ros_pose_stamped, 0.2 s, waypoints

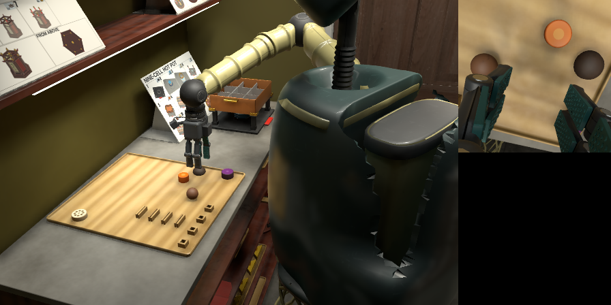R 566 21 115, 0 0 -100, 46 -89 1, 58. Base. Camera -477 794 828, 66 -58 -47, -67 -74 -3
pose: {position: {x: 0.5661, y: 0.0213, z: 0.1147}, orientation: {x: 0.972, y: 0.236, z: 0.001, w: 0.002}}
gripper: {position: 0.0580}
base: {forward: 0.0000, left: 0.0000, turn_left: 0.000}

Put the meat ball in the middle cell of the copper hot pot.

pose: {position: {x: 0.5415, y: 0.0602, z: 0.1006}, orientation: {x: 0.972, y: 0.236, z: 0.001, w: -0.001}}
